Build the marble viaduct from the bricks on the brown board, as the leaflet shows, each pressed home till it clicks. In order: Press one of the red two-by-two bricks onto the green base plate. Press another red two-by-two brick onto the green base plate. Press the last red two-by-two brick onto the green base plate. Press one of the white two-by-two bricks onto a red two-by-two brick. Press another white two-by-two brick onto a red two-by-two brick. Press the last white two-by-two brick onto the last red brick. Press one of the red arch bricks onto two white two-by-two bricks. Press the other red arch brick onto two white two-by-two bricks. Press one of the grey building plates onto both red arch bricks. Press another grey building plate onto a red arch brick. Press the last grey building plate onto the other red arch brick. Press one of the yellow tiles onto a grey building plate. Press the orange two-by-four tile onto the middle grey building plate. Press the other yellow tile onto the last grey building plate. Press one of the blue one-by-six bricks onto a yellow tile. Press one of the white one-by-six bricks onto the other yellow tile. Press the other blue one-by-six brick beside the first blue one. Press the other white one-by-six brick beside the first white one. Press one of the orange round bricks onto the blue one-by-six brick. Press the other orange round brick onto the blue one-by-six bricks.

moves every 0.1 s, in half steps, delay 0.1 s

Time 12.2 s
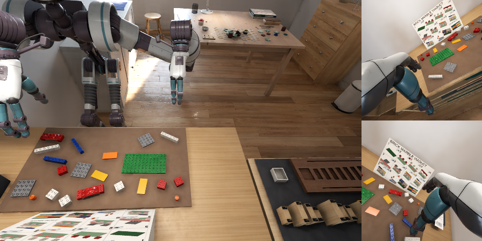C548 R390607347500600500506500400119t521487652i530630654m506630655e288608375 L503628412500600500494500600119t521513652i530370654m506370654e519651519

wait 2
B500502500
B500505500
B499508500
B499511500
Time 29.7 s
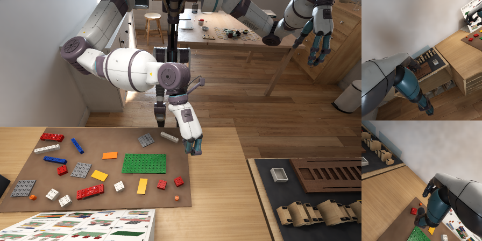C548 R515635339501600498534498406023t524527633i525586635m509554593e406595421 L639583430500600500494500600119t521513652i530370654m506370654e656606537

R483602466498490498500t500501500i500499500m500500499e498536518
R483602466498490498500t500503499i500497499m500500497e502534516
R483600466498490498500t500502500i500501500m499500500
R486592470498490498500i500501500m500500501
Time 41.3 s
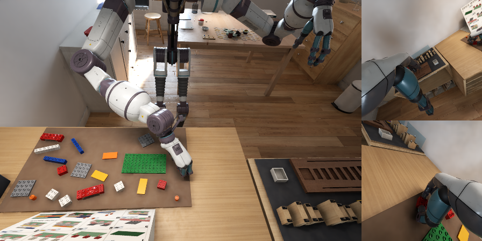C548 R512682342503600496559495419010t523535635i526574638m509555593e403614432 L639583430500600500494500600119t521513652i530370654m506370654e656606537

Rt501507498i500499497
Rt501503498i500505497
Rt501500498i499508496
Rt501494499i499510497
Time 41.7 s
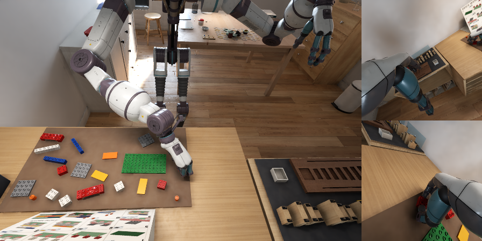C548 R512682342503600496559495419010t523536634i526579637m509555593e403614432 L639583430500600500494500600119t521513652i530370654m506370654e656606537

Rt501492501i499509498
Rt500494500i499505500
Rt500499500i500501501
Rt500501499i500498501
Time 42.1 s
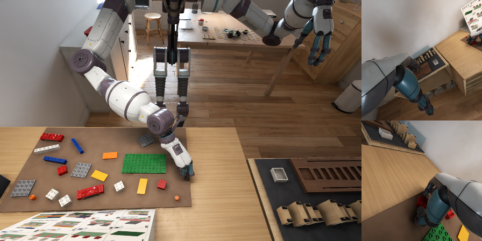C548 R512682342503600496559495419021t524529634i525588635m509555593e403614432 L639583430500600500494500600119t521513652i530370654m506370654e656606537

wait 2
R500492500
R498482502
R498474500
R498476500
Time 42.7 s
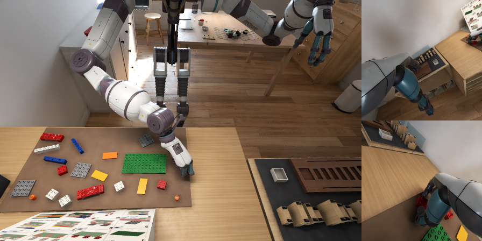C548 R512681342503600496559495419020t524530633i525586635m509555593e402613432 L639583430500600500494500600119t521513652i530370654m506370654e656606537

R500484500
R500494500502500502500
hold
hold
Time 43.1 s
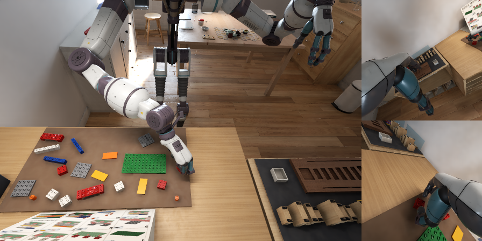C548 R512677342503600497559496419020t524530633i525586635m509555593e402612431 L639583430500600500494500600119t521513652i530370654m506370654e656606537

hold
R500494500500496498500
R502492498500494498500
hold
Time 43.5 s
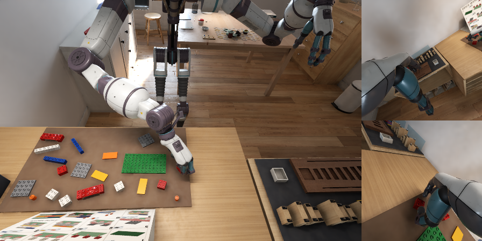C548 R512676342503600497560496420020t524530633i525586635m509555593e402612431 L639583430500600500494500600119t521513652i530370654m506370654e656606537

R500504500500498500500
R500508500
hold
R500502500
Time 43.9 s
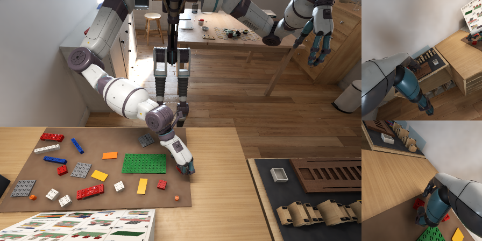C548 R512676342503600497561495421020t524530633i525586635m509555593e402611431 L639583430500600500494500600119t521513652i530370654m506370654e656606537

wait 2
R500514500
R500528500
R500532500500502502500
R500524498
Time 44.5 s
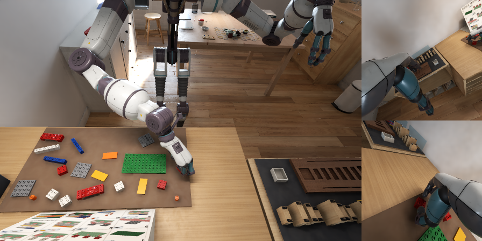C548 R512679342503600497561496421020t524530633i525586635m509555593e402613431 L639583430500600500494500600119t521513652i530370654m506370654e656606537

R502514500
hold
hold
R500500500
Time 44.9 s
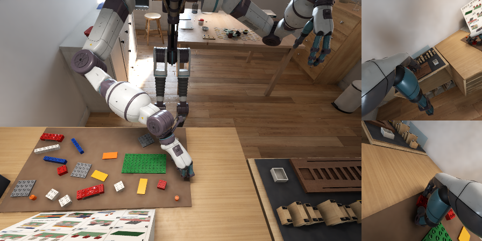C548 R512683341502600497561496421020t524530633i525586635m509555593e404614432 L639583430500600500494500600119t521513652i530370654m506370654e656606537

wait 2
Rt500501500i500498500
Rt500504500i501495500
Ri501495500
Rt500504500i501495500
Ri500495500
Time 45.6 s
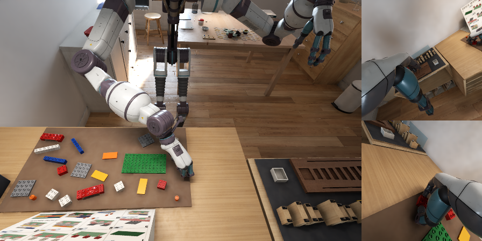C548 R512683341502600497561496421015t524533633i526582635m509555593e404614432 L639583430500600500494500600119t521513652i530370654m506370654e656606537

Rt500503500i500495500
Rt500503500i501494500
Rt500500499i500498499
Rt500502499i500497498m500500496
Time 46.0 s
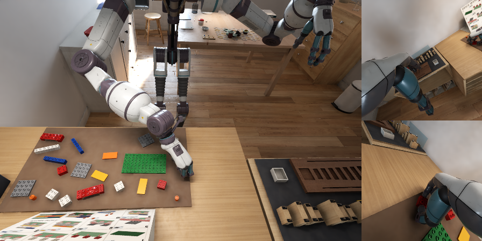C548 R512683341502600497561496421012t524534634i526578636m509555593e404614432 L639583430500600500494500600119t521513652i530370654m506370654e656606537

hold
Rt500504499i500496498
R500498500m500500496
R498486500i501496499m500500496
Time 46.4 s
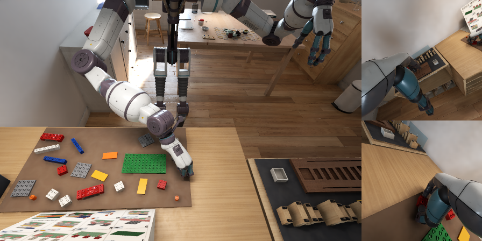C548 R512683341502600497561496421011t524535633i526578635m509555590e404614432 L639583430500600500494500600119t521513652i530370654m506370654e656606537

R494472501500506498500m500500496e486488498
R478464505500520498500t501503499m500500496
R463470513500534500500m500500496
R452482516500546502500m500500496
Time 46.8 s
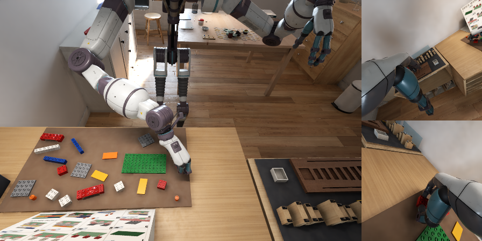C548 R509677342503600497552496415011t524535633i527578636m509555584e401613432 L639583430500600500494500600119t521513652i530370654m506370654e656606537

R447488515500552502500
R447496515500552500500
R453500512498546502500
R461504511500538502500e498514512
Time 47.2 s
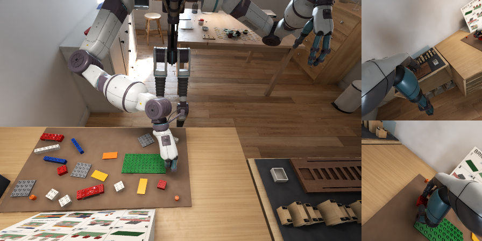C548 R499675345502600496523496403012t525535633i526580636m509555581e396618438 L639583430500600500494500600119t521513652i530370654m506370654e656606537

R469506510500532502500e501510508
R476510505500524502500
R488516504500514502500
R494514503500506502500
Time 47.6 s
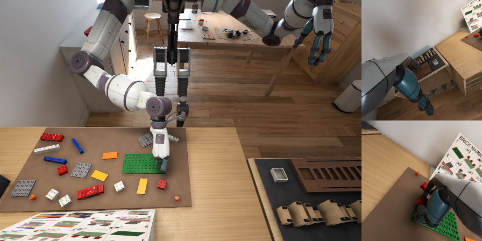C548 R491677347501600496498496400013t525535634i526581637m509555581e396621441 L639583430500600500494500600119t521513652i530370654m506370654e656606537

R498510502
R500506500
R502504500
hold
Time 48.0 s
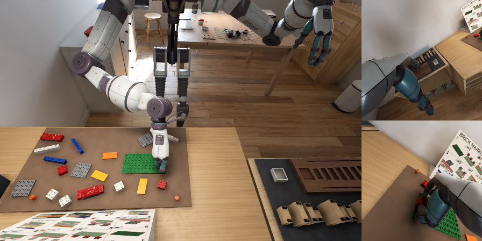C548 R491679348500600496496496400013t525535634i526581637m509555581e396622442 L639583430500600500494500600119t521513652i530370654m506370654e656606537

R500502500
hold
hold
hold
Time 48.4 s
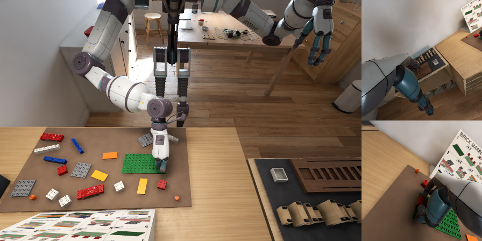C548 R491679348500600496496496400013t525535634i526581637m509555581e396622442 L639583430500600500494500600119t521513652i530370654m506370654e656606537

R494502501498498500500t499503499i501492497
R490504501498496498500
R492506501498496498500
hold
R500504500t501504498
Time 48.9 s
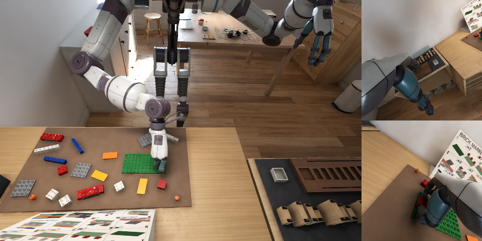C548 R490680348500600495498495400014t524534634i526580636m509555581e394622443 L639583430500600500494500600119t521513652i530370654m506370654e656606537

R500508500i500497499
R500508500
R500506500
hold
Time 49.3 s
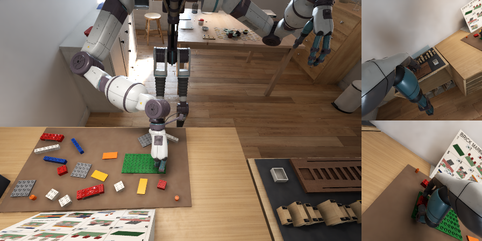C548 R490680348500600494498494400010t524536632i526577635m509555581e395623443 L639583430500600500494500600119t521513652i530370654m506370654e656606537

Rt500502500
Ri501496499
hold
hold
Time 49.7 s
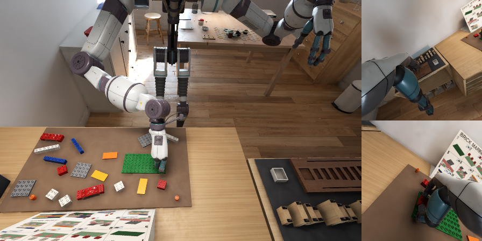C548 R490680348500600494498494400010t524536632i526578635m509555581e395623443 L639583430500600500494500600119t521513652i530370654m506370654e656606537

hold
hold
R502502498
R504502498
R502504498
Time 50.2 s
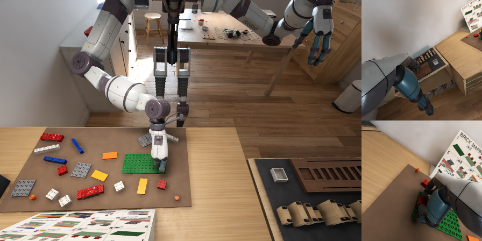C548 R490680348500600494498494400010t524536632i527578635m509555581e395623443 L639583430500600500494500600119t521513652i530370654m506370654e656606537

hold
hold
R500504500
hold
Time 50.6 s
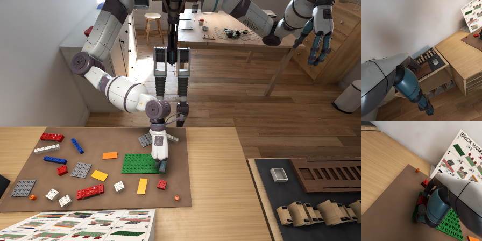C548 R490681347500600494498494400010t524536632i527577635m509555581e395623443 L639583430500600500494500600119t521513652i530370654m506370654e656606537

hold
hold
Rt500501500i500498499
R500500500t500500499i500499500
R500498498t500499500i500501500
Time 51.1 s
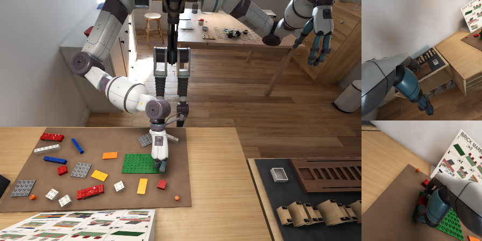C548 R490681348500600494498494400010t524536632i527578635m509555581e395623443 L639583430500600500494500600119t521513652i530370654m506370654e656606537

R500496498
R500486500t500499500i500501500
R500478500t500498500
R500472500t500494500i500503499m500500501
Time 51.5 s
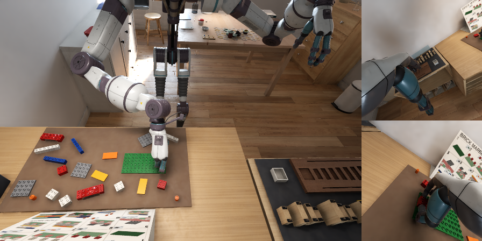C548 R490679347500600494498494400013t524534632i526580636m509555581e395623443 L639583430500600500494500600119t521513652i530370654m506370654e656606537

R500472500t500494500i499505499m500499506e495486491
R500482500t500496501m500499508
Rt500499501m500500507
Rt500501500m500500506
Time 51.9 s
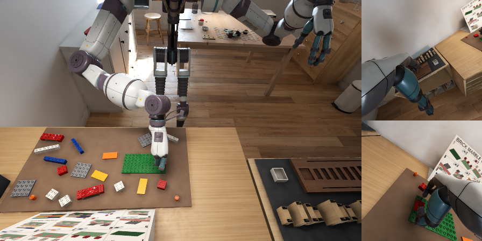C548 R490674347501600494498494400021t524528633i526585635m509554587e394620441 L639583430500600500494500600119t521513652i530370654m506370654e656606537

Rt500502500i500501500
Ri500499500m500500503
Rt500505500i500495500
Rt501508500i501491500
R498502502502500500500t500510500i501490500
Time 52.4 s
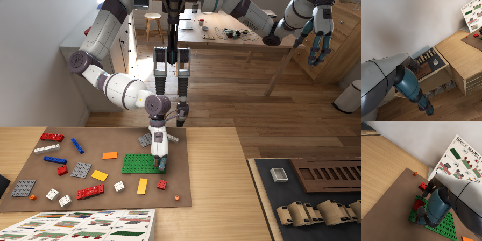C548 R490675347501600494498494400018t524531633i525584635m509554593e394620442 L639583430500600500494500600119t521513652i530370654m506370654e656606537

Rt500509500i501490500
Rt500506500i501495500
Rt500505500i500496500
R498502502t500494500i500499500
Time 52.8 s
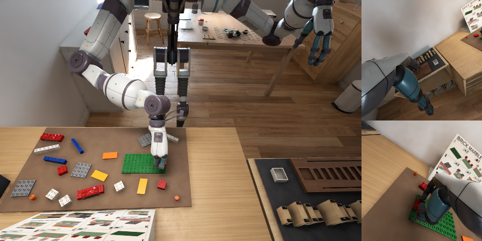C548 R490675348501600495498495400002t524542633i527573635m509554593e394620442 L639583430500600500494500600119t521513652i530370654m506370654e656606537

Rt500500498i501493498m500500498
R498508502t500500499i500499500m499500500
R500514500t500504500
R500518500t500501501m500500501
